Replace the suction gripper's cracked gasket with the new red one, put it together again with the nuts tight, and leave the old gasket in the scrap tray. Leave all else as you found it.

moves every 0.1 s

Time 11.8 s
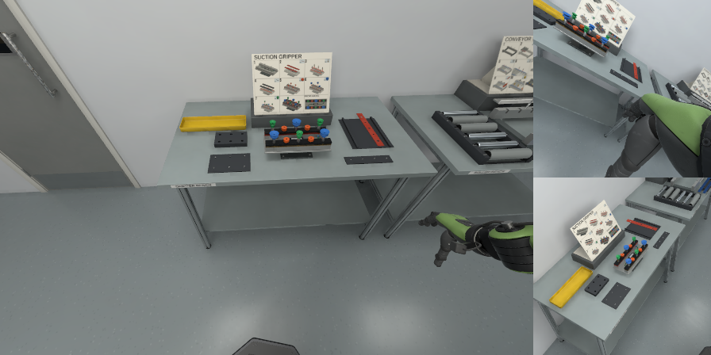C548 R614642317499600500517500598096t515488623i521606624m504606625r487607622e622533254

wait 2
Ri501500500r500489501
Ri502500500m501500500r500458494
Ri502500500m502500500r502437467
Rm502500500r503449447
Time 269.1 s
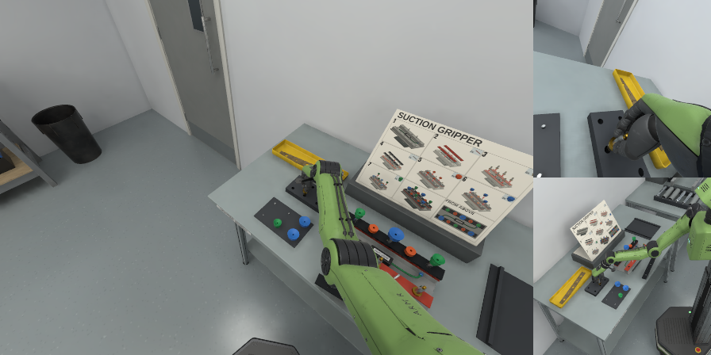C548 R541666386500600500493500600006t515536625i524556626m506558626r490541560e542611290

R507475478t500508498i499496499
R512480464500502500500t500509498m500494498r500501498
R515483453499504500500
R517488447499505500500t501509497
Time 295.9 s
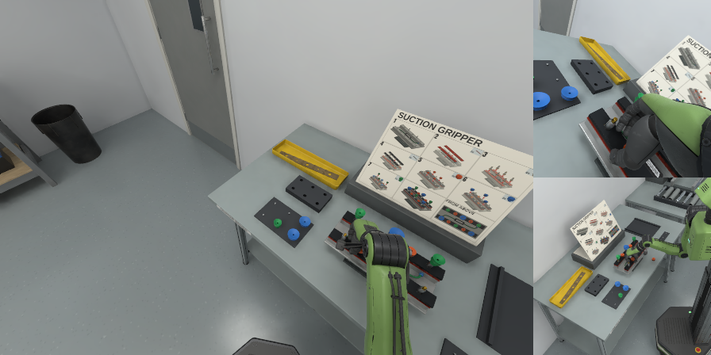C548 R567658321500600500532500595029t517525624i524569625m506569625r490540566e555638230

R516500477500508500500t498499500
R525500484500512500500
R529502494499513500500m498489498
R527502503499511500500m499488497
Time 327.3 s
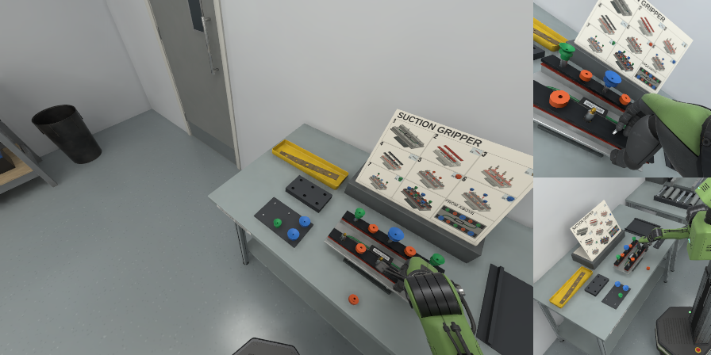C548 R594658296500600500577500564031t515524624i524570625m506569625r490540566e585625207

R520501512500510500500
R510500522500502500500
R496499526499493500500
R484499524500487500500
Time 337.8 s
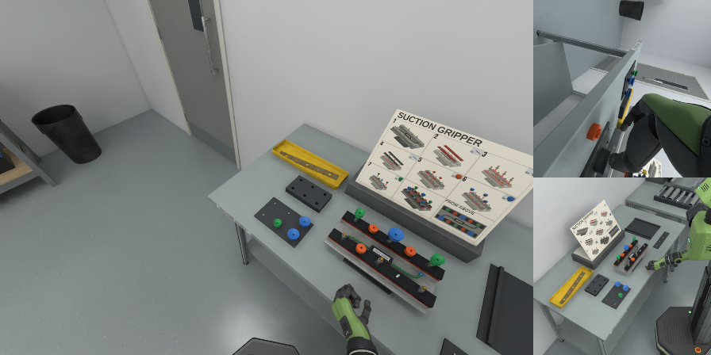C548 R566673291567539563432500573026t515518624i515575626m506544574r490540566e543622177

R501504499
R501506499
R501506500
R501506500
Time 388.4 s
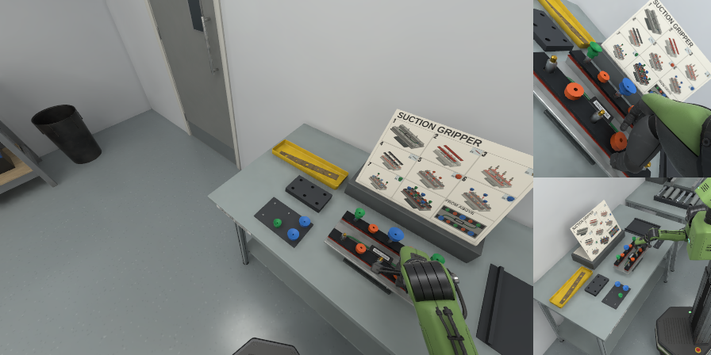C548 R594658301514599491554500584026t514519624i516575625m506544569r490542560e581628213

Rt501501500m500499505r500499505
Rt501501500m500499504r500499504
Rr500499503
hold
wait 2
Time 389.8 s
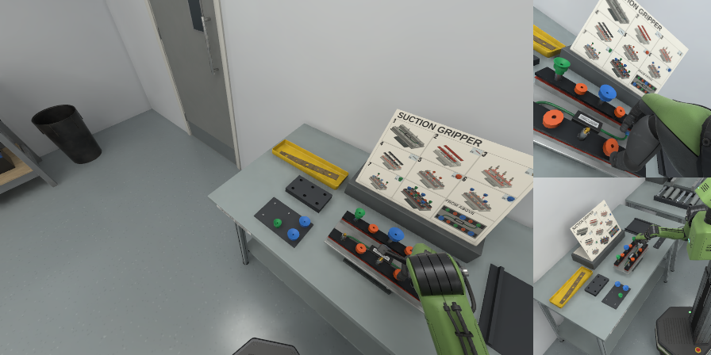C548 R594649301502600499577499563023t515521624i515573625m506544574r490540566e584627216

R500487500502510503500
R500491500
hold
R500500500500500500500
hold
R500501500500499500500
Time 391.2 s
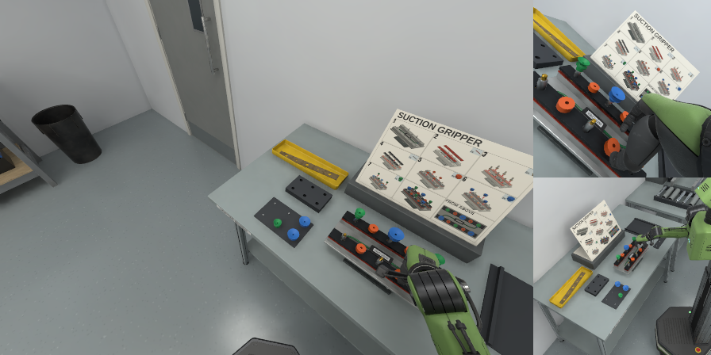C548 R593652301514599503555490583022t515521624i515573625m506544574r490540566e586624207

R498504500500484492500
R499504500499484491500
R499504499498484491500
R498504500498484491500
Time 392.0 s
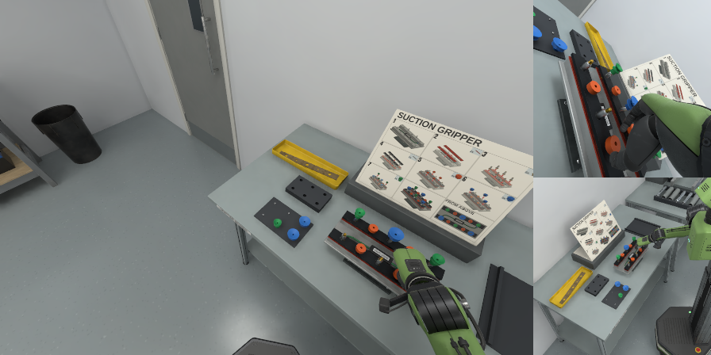C548 R593655301537593509509486599022t515521624i515573625m506544574r490540566e587621200

R498505500496486489500
R498504500496486489500
R498504500496486489500
R498505499495487489500
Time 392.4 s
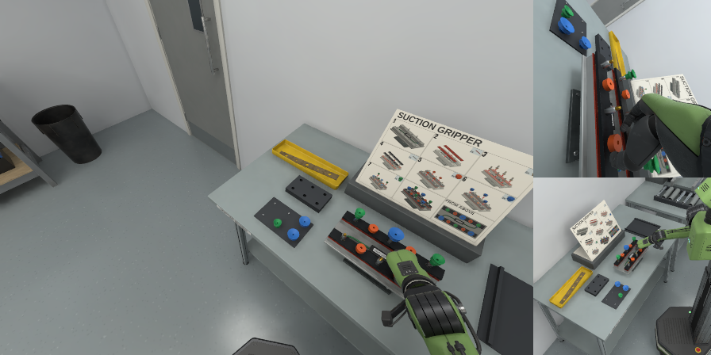C548 R593657301549586513488492599022t515521624i515573625m506544574r490540566e585622199

R498505499495489490500
R499504500496491491500
R499502500498494495500
hold
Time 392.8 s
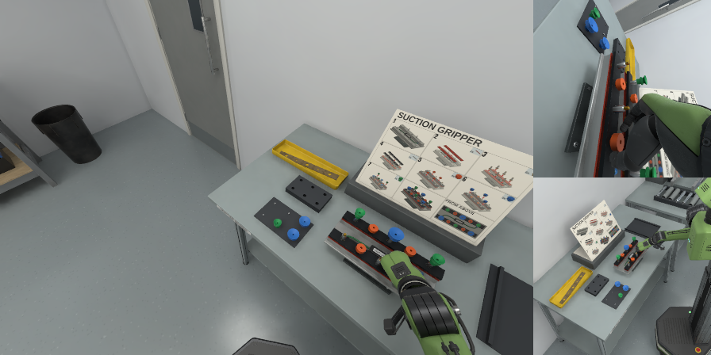C548 R593658301557581516474500597022t515521624i515573625m506544574r490540566e583623199

R499500499500500500500
R500500500
Rt500503500i499497500
Rt500504500i499496500
Ri500496500
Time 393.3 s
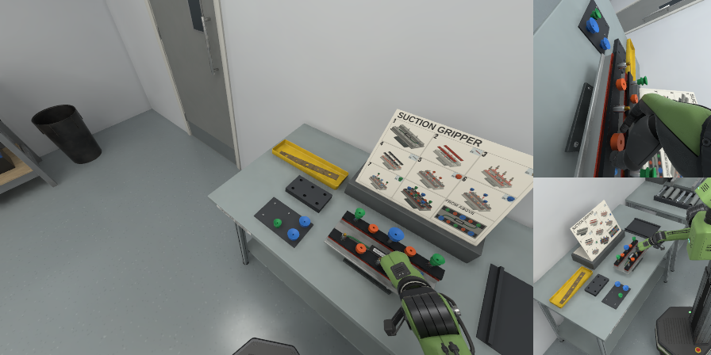C548 R593658301557581516474500597019t515523624i515571625m506544574r490540566e582623198

Rt500503500i500495500
Rt500503500i500495500
Rt500498500i500495500
Ri500495500
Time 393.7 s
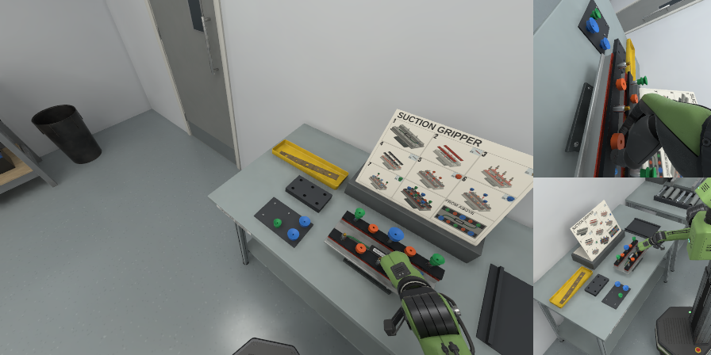C548 R593658301557581516474500597016t515524624i515565625m506544574r490540566e582623199

Ri500495500
Rt501510499i501491498m500500499
Rt503529491i505475489m500500497r500500498
Rt505543481i508461477r500500497
Rt506546477i507458473m500500497
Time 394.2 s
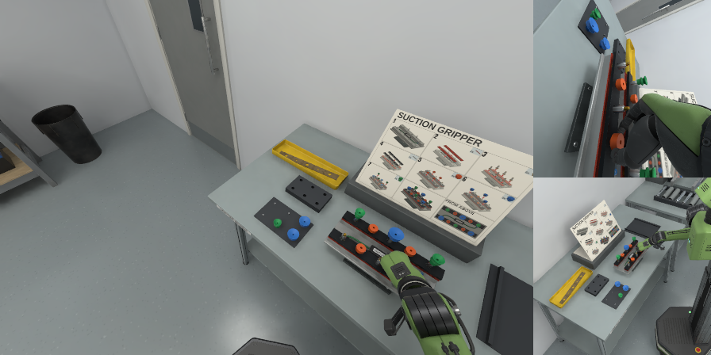C548 R593658301557581516474500597011t515526624i520561625m506544572r490541564e582623199

Rt507546476i505458472m500500497r500500497
Ri507458473m500500497r500500497
Rm500500497
Rm500500497r500500497
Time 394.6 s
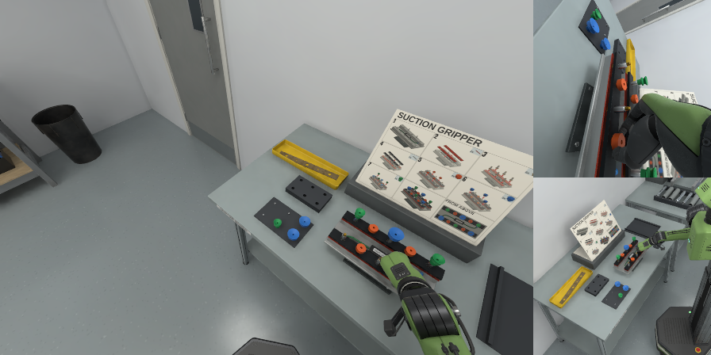C548 R593659301557581516474500597010t513528624i516562625m507544568r490541560e582623198

hold
R500499501500501500500i509457473m500500497r500501497
R501499501499505502500
R501499502498509505500t510544477m500500497
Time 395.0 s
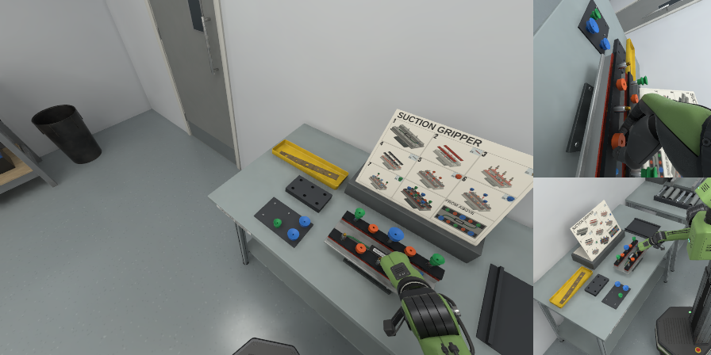C548 R593659301556581514476500597010t513528624i516562625m507544565r490541557e582624199

R502498502498511506500m500501498r500501499
R502498502499512507500
R502498501499511506500
R503498501499511506500t513545476i509458474r500501499
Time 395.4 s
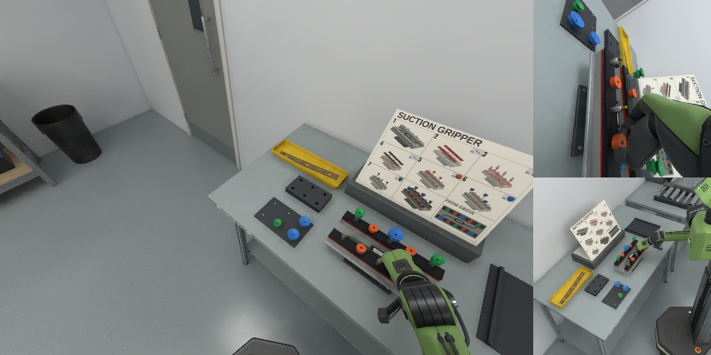C548 R593659301550586505490500600011t510527624i516562624m507545563r490542556e581626203

R503498501499509504500
R503498500499507503500
R503498500499507503500t515546475i508459475
R503498500499507503500
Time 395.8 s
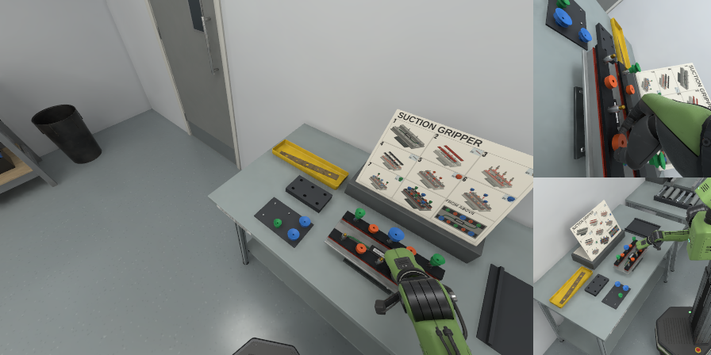C548 R593659301545589500500500600011t511527624i517562624m507545563r490543555e580627205

R504498500500506503500
R505499501500506503500t508542477i509458474
R505499501500506503500
R505499500500506503500
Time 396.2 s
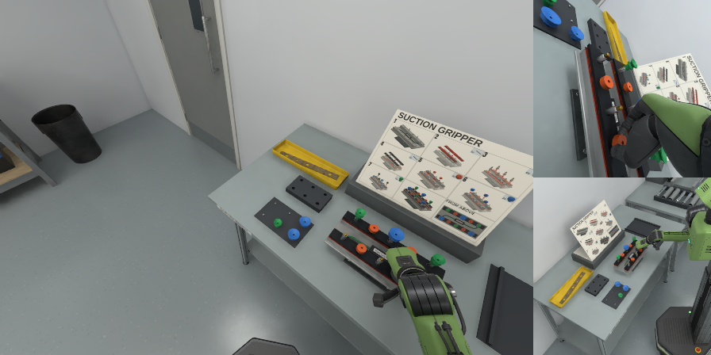C548 R593658301541591497509500600009t517529623i517562624m507545563r490543555e580628207

R505499500500506503500
R505499500500506503500
R506499500500506502500
R506499500500506502500
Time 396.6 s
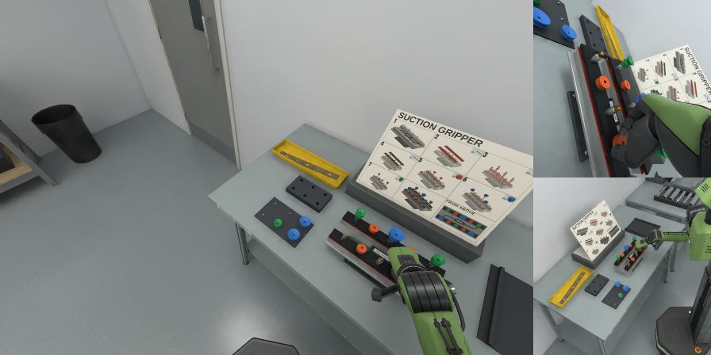C548 R593658301537593494516500599009t516529623i517562624m507545563r490543555e580628208

R506499500500506503500t508543477i509459476
R506499499501507503500
R506499499501507503500
R506499499500506502500
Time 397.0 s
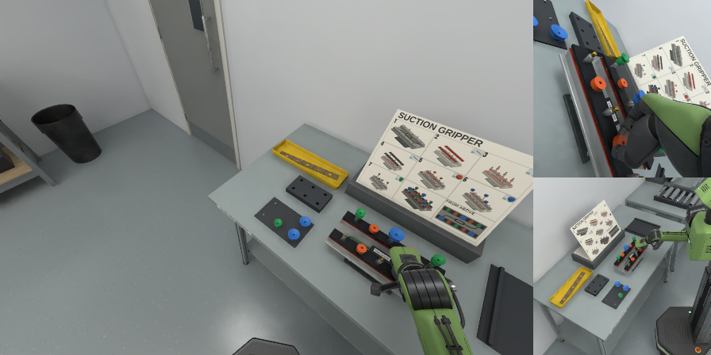C548 R593658301532594493523500597009t515529623i517562624m507545563r490543555e581628209

R506499499500506502500
R506499499501507502500
R506499499501507503500
R507499499500507502500
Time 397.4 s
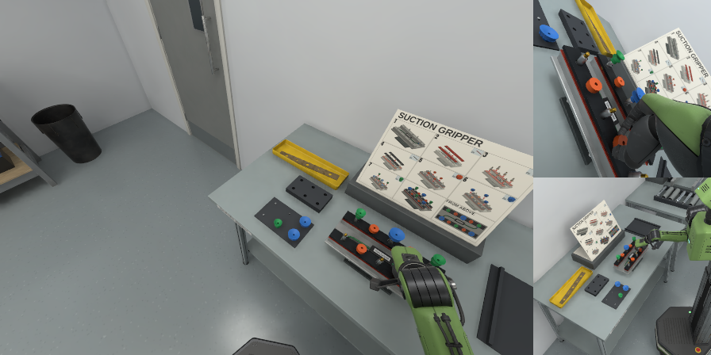C548 R593658301528596492531500595009t514529623i517561624m507545563r490543555e581628210

R507499498500507502500
R506499498500507502500t507543477i508458474
R506499498501506502500
R507499498501506502500
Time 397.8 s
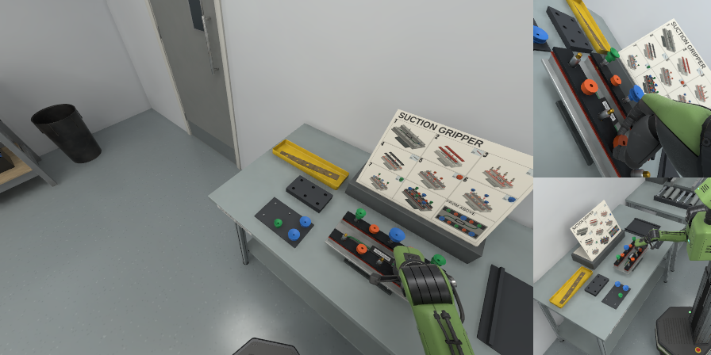C548 R593658301523597491538500593009t513529623i517561624m507545563r490543555e581629211

hold
hold
R502500499500500500500
hold
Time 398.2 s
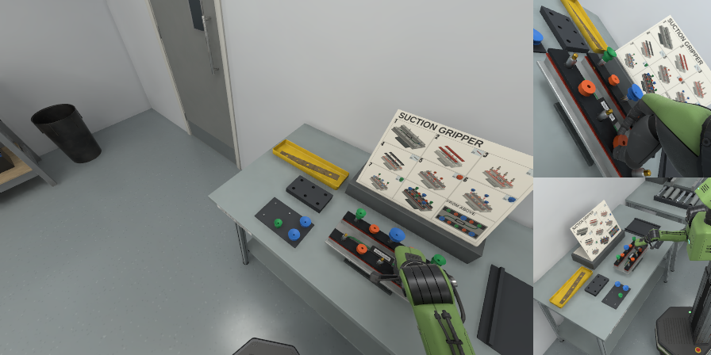C548 R593658301522597491540499592008t512529623i518561624m507545563r490543555e581628211

R503500499
hold
hold
R501500499500500500500
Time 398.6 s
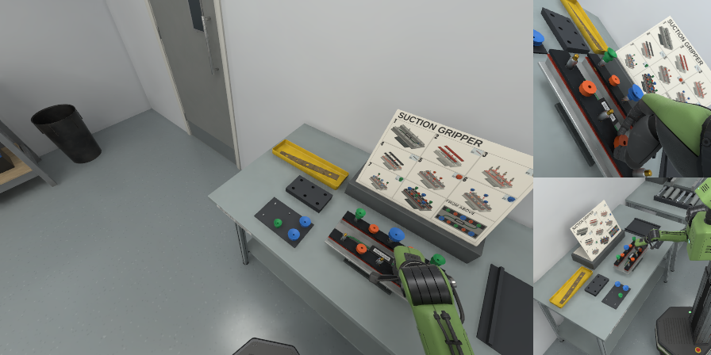C548 R593658301522597492540499592008t512530623i518561624m507545563r490543555e581629211

hold
hold
hold
Rt508533486i505467483
Rt503512497i501488496
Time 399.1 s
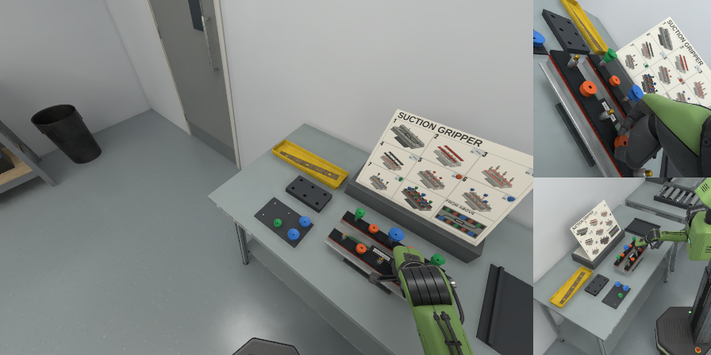C548 R592658301521597492539499592008t511529623i517560624m507545563r490543555e580629211

Rt500499500i500501500
R502500499t500499499i500503500
Rt500498499i500504500
Rt500497499i500504500
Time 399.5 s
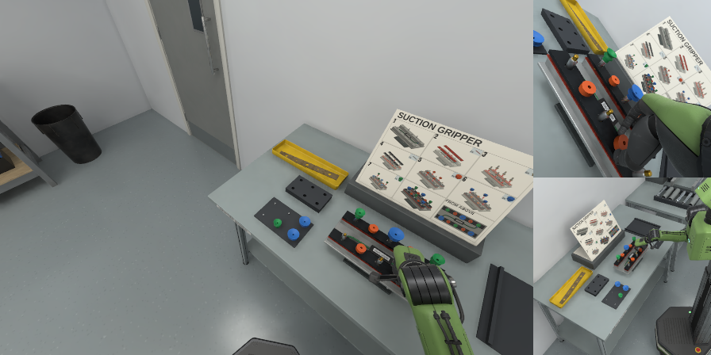C548 R592658302521597492540499592013t511526623i518564624m507545563r490543555e580629211

Rt503492501i499510501m500499505r500498504
Rt503494501i498512501m500500506r500499505
Rt503497502i498507501m500500506r500500506
Rt502500501i499500500m500500506r500499506
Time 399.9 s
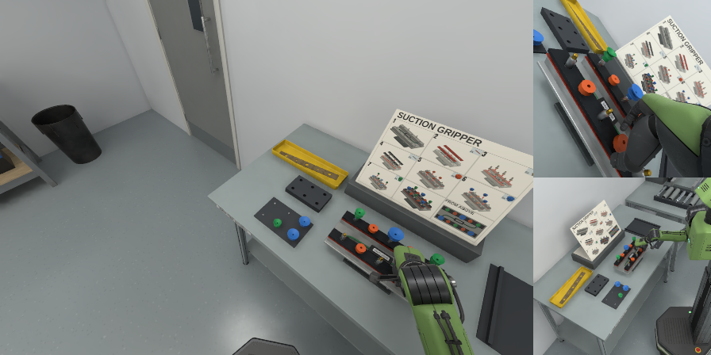C548 R592659301522597492540499592025t514520624i516575625m507545569r490542561e580629211

hold
Rm500499504r500498504
hold
Ri499500500
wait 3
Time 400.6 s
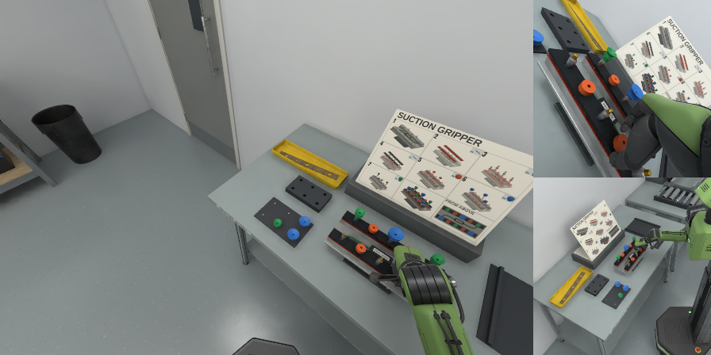C548 R592659301522597492540499592022t515520624i515573625m507543574r490540566e580629211

R502497499500504501500
R505492498502510503500
R505489499504514505500
R504488499505516506500
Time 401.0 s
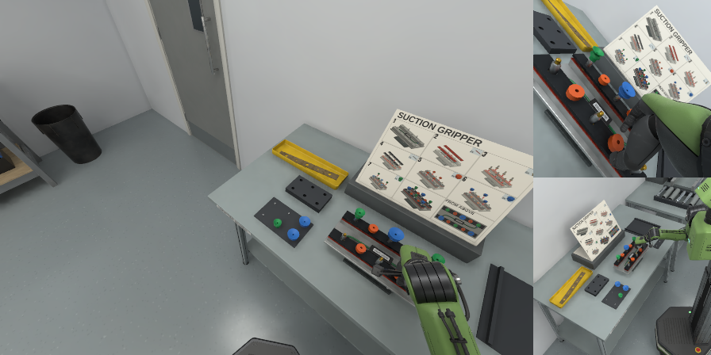C548 R594656301516598492553498585022t515520624i515573625m507543574r490540566e582628212

R502488499505516506500
R501488500505516506500
R501489500505516506500
R501489500504516506500
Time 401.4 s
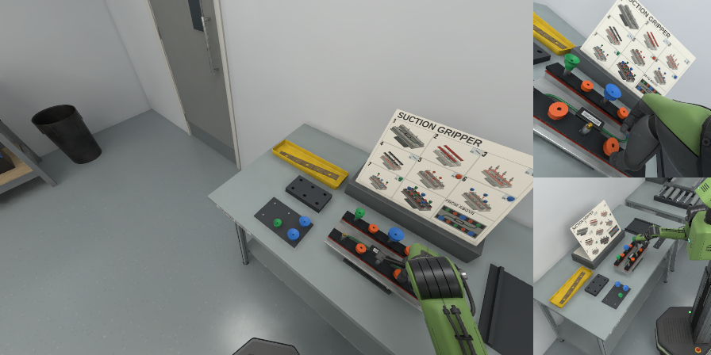C548 R594651301506600497571498570022t515520624i515573625m507543574r490540566e584627215

R501489499503515505500
R500488500502513504500
R500491500501509503500
R499495501
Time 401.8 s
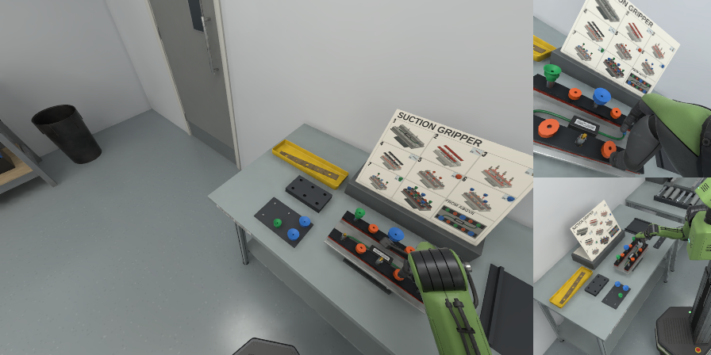C548 R594647301500600500582500558022t515520624i515573625m507543574r490540566e585627219

hold
R500499500500500500500
hold
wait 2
R492502507500493500500
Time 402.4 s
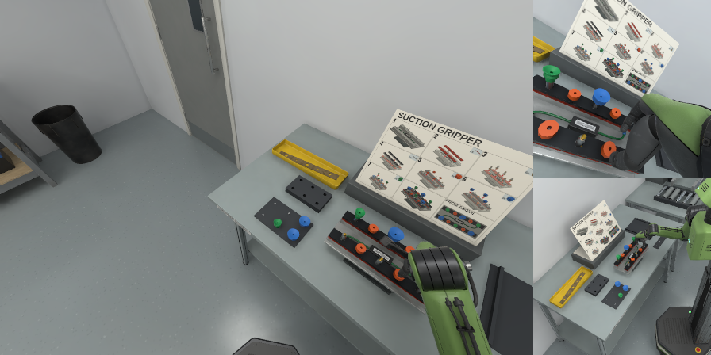C548 R593647301500600500581500558022t515520624i515573625m507543574r490540566e584628219

R484504514500486500500
R478504519500482500500
R475504522500481500500
R473505523501481500500
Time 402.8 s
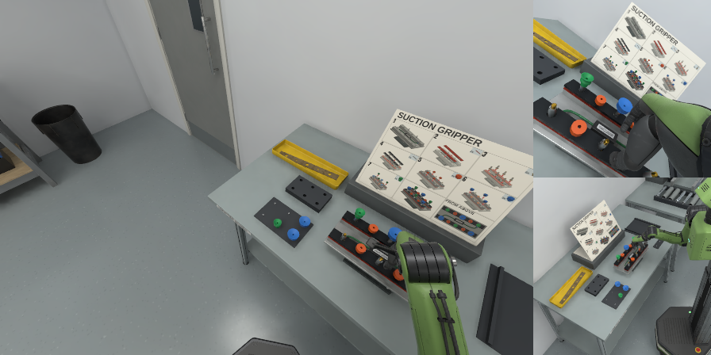C548 R584649309500600499564500577022t515520624i515573625m507543574r490540566e576632223

R472506523501481500500
R474506521501482499500
R478506519501482497500
R482506514501482495500
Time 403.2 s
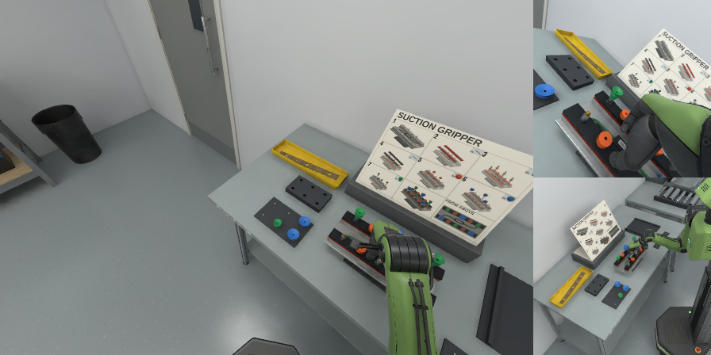C548 R575651318503600501542498591022t515520624i515573625m507543574r490540566e565636229

R486506510502482493500
R491506505502483491500
R495506502502484490500
R496506500501485490500
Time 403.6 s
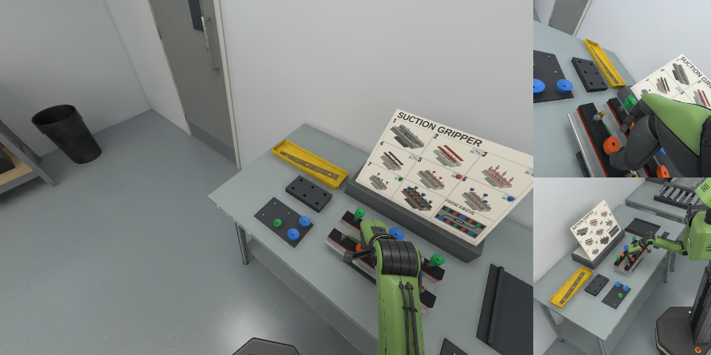C548 R572653320516599505518492598022t515520624i515573625m507543574r490540566e559637227

R497506500501485489500
R498506500501485489500
R498506499500486489500
R498506499499486488500
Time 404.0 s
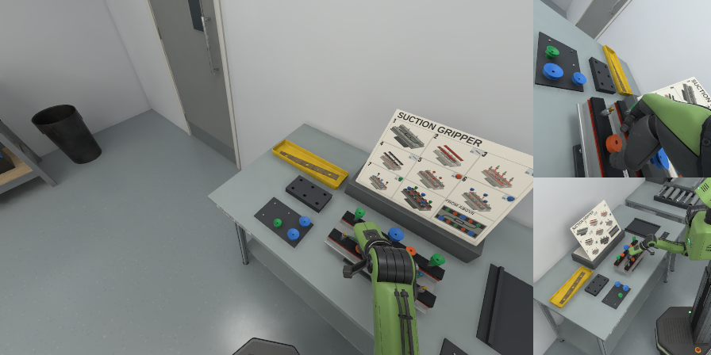C548 R572656320530595510496491599022t515520624i515573625m507543574r490540566e556637223

R498505500499486488500
R498506500498486488500
R498506499497486488500
R498505499497487489500
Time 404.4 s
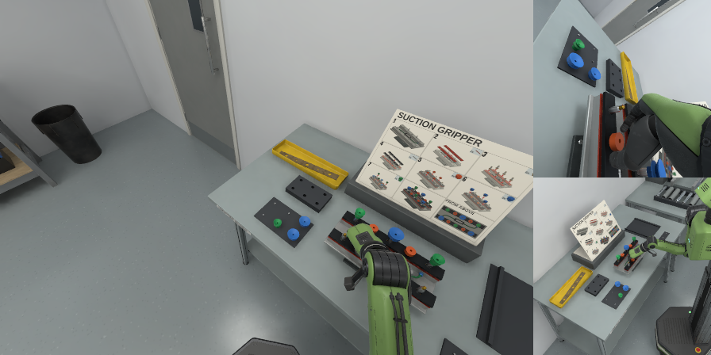C548 R572658320544589515475497597022t515520624i515573625m507543574r490540566e554638222

R498504500498490491500
R499503500499494495500
hold
hold
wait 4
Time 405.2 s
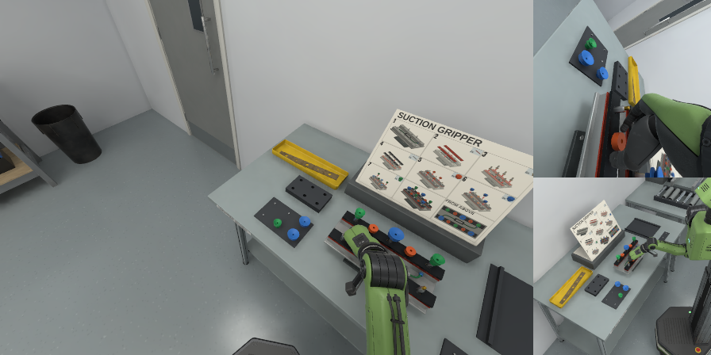C548 R572659320548586517468500595022t515520624i515573625m507543574r490540566e552638221

hold
Rt500505500i500496500
hold
Rt500505500i500495500
Rt500505500i500495500
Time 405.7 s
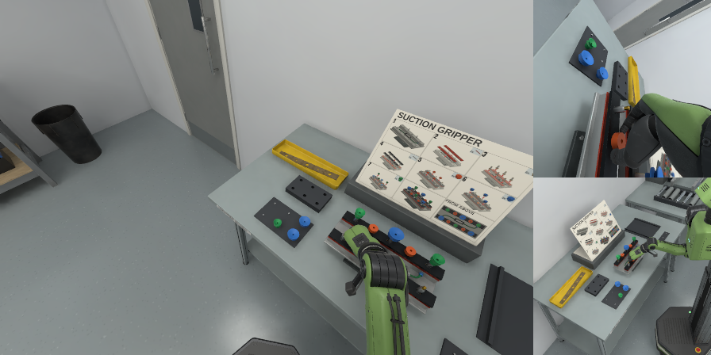C548 R572659320548586517468500595015t515525625i515568625m507543574r490540566e552638221

Rt500505500i500495500
Rt500499500i500495500
Rt500502500i500499500
R500500500t502520494i503482494m500500498r500501499
Rt505538484i507466484m500500497r500500497
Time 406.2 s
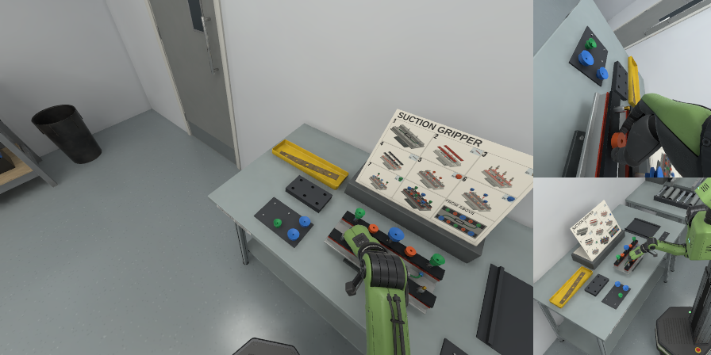C548 R572659320548586517468500595011t514528624i515564625m507544573r490540565e552638221

Rt507548474i509457474m500500497
Rm500500497r500500497
R500499500i510457474m500500497r500500497
Ri509457474m500500497r500500497
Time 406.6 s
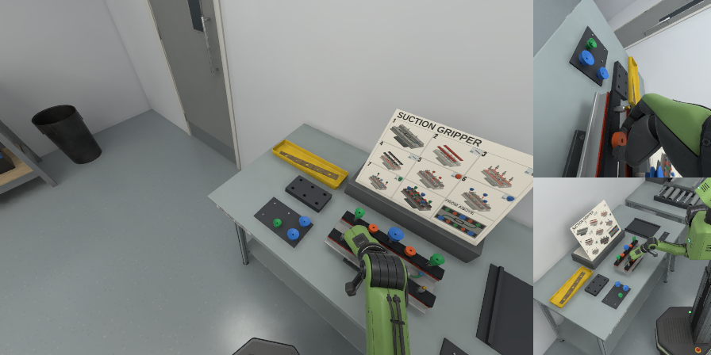C548 R572659320548586517468500595009t514530624i515564625m507544569r490540561e552638221

Rm500500497r500500497
hold
R501499501499503502500m500500497r500501497
R501498502498507506500
R502498503497510508500m500500497r500501498
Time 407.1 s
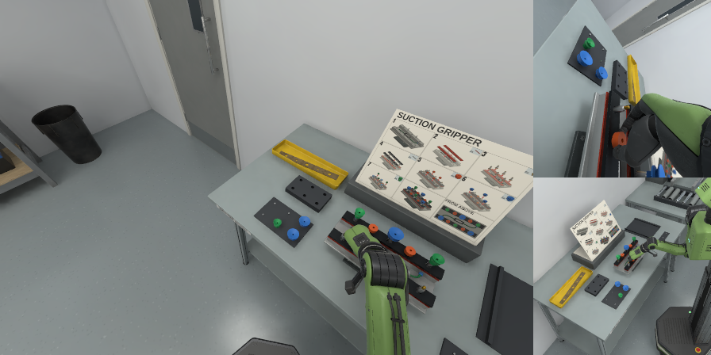C548 R572659320545588514471500596009t513530624i515564625m507544565r490541558e552638222

R502498503497511509500
R503498502498511509500t510546474m500501498r500501499
R503498502499511508500
R503498502499510507500
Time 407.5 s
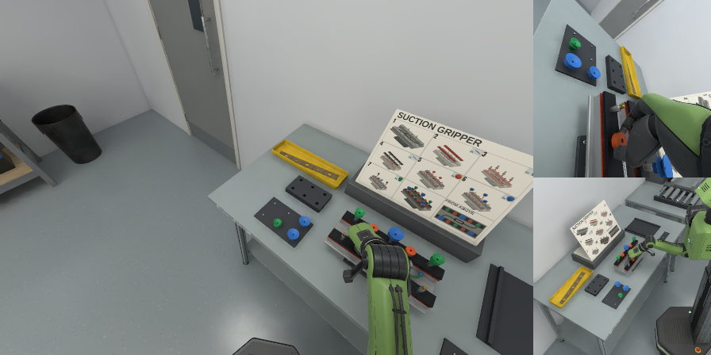C548 R572659320536593506486499599010t511530624i516564625m507545563r490542556e554638226

R503498501499508506500
R503498501499507504500
R503498501499506504500t513546474r500501499
R502498501499506504500
